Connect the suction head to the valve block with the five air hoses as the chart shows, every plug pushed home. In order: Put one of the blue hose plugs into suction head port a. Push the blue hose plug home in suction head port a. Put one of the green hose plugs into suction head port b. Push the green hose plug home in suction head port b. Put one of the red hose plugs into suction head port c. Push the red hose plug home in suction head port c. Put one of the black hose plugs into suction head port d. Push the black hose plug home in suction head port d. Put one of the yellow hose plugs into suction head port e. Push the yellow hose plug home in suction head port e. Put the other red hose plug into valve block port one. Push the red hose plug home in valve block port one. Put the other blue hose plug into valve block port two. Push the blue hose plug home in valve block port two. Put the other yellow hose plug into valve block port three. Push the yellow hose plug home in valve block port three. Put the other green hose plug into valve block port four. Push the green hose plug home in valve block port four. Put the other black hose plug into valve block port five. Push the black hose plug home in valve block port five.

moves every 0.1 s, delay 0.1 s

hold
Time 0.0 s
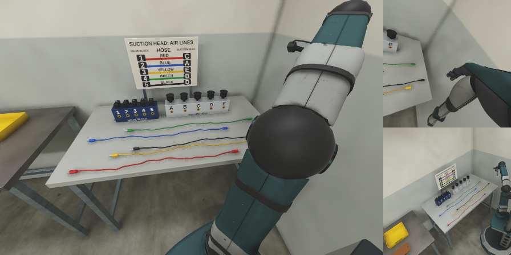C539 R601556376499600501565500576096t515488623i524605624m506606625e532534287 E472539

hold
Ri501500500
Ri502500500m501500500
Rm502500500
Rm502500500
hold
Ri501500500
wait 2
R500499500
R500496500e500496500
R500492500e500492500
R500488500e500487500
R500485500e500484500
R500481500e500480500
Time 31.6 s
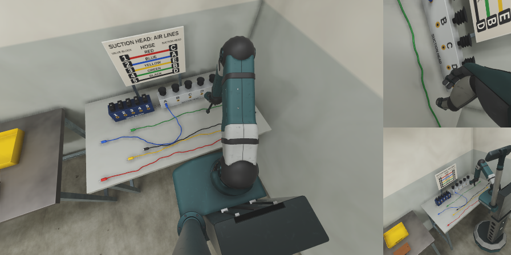C562 R539705412542589520446507584035t515522624i524572625m506572625e534570351 E485562

R548501514508516506500
R549501515509516506500
R551502516509516505500
R552503517509516505500
R553507516508515505500
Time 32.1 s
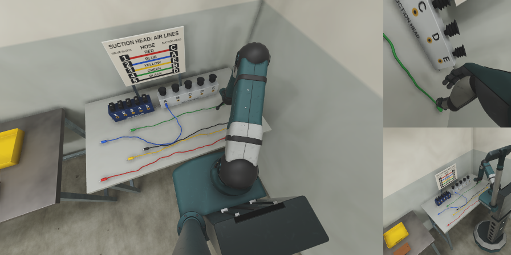C562 R563705420538590521473490596035t515522624i524572625m506572625e547576352 E485562

R554509516508514504500
R553511516507513503500
R550512516506512503500
R542511513505509502500
R532508510504507501500
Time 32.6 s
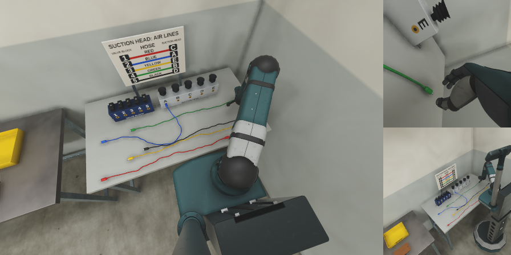C562 R589711428537590523497477597035t515522624i524572625m506572625e561587353 E485562

R518504505
hold
hold
hold
hold
R496503503497499501500i500501500
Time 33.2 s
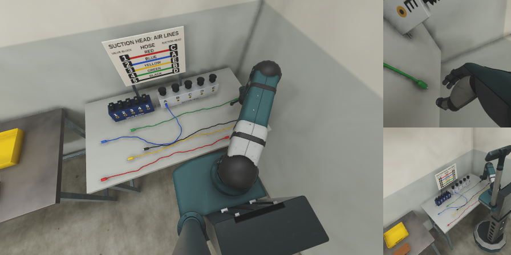C562 R596712430537590523501474597035t515522624i524572625m506572625e565592353 E485562

R492507506492498502500t501507499i500498500m500497499
R488510510488496503500t500501500m500499500
R486512512486495503500t501509498i499497500m500496499
R486516511486495503500t500498501i500500501m500500501
R488520509488496502500
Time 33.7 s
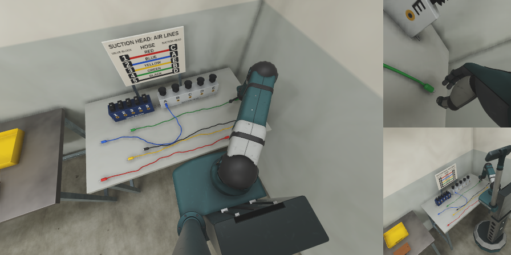C562 R591716433533594512497489599029t516526624i524570625m506570625e562594354 E485562

R492521505493497502500
R496519502
R499515501500500500500t500499500
R500512500
R500508500
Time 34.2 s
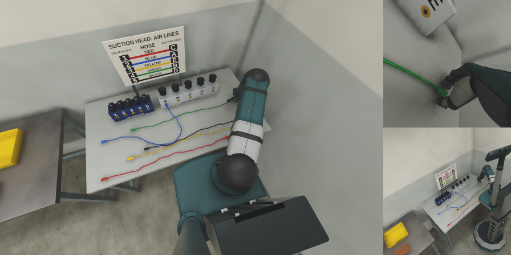C562 R588726435531595502493500600032t515524625i524571626m506570625e561603356 E485562

Ri500501500
hold
hold
R500503497498504504500t500506500i501498501m500495500
R500502497498509508500
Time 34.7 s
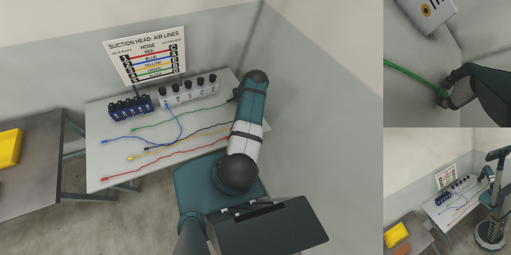C562 R588727436531595503494498600031t515523625i523568625m506570625e561605357 E485562

R502503498499512510500t500506500i501496501m500495500
R502506499500513510500t500504499i501498499m500498499
R503507498500513510500t501513496i500493498m500494498
R503506498500512509500t500501500i500497500m500499500
R502505497499508506500t500502500i500498500m500498500
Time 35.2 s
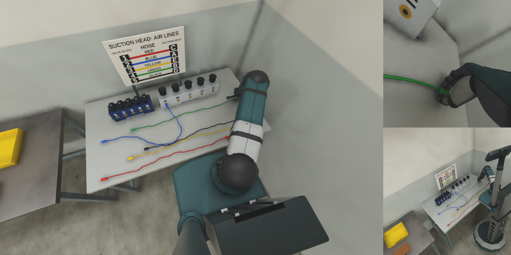C562 R588727436516599500513498599018t516532624i524566625m506564625e562605356 E485562

R502505497t500506498i499496499m500495498
Rt501513496i499495498m500493497
Rt500508497i500497499m500496498
Rt500506498m500495498
Rt501514496i499494499m499491497
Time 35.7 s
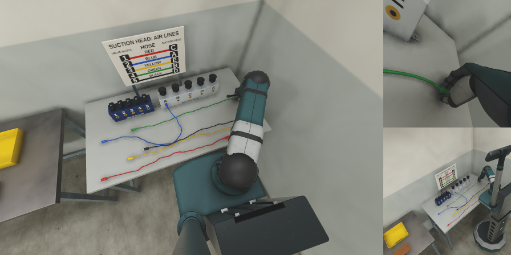C562 R588727436511599499520499598013t516535623i523562624m507563624e562605356 E485562

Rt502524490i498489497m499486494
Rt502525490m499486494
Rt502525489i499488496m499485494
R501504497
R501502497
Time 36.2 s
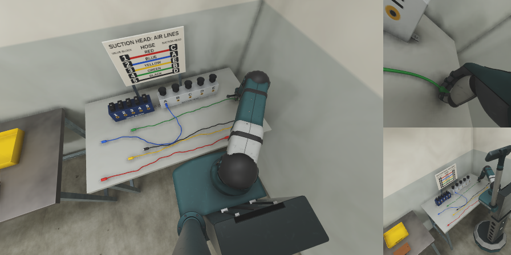C562 R588727436511599499520499598011t516536623i523561624m506562624e562605356 E485562

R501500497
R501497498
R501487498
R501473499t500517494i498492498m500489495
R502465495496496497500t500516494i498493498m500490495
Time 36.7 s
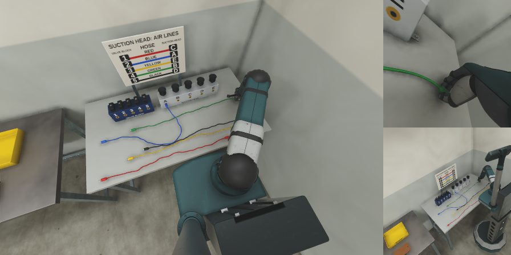C562 R588725435510599498520500598011t516536623i524561624m506562625e562603356 E485562

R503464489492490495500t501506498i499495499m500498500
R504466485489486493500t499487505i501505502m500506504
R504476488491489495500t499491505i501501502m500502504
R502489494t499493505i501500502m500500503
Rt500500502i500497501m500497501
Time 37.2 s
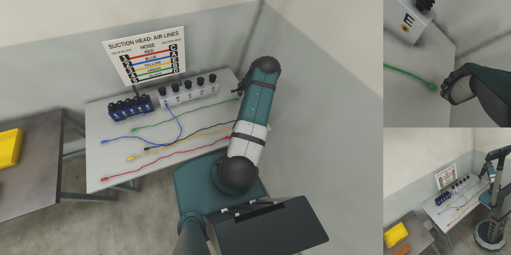C562 R590709430519598489505510599003t516540623i523559625m506557624e562587353 E485562

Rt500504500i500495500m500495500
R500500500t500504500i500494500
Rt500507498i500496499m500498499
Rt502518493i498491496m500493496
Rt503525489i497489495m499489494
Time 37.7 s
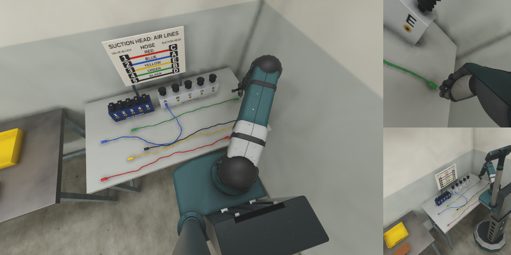C562 R590708429519597488505512599000t515542625i524553626m506552625e562586352 E485562

Rt502515494i498493497m499493496
R501500500502500500500t501510496i499495498m499495498
R503501501505501499500t500498499i500504500m500505500
R505503501510503498500t499483501i501514501m501516501
R506506502514504497500t499476501i502517501m500518501
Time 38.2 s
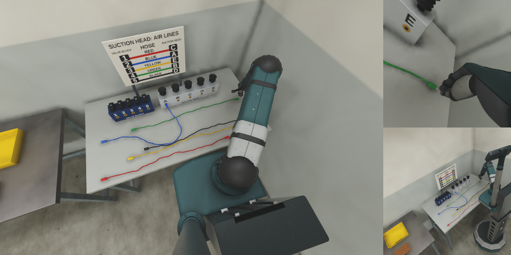C562 R590708429520597490505509599000t515545623i524553625m506552625e562586352 E485562

R508507502516504497500i500515500m500516501
R508507502517504497500t500488500m500508500
R508507501516504497500t501496500
R506506501513503497500
R504504501509502498500
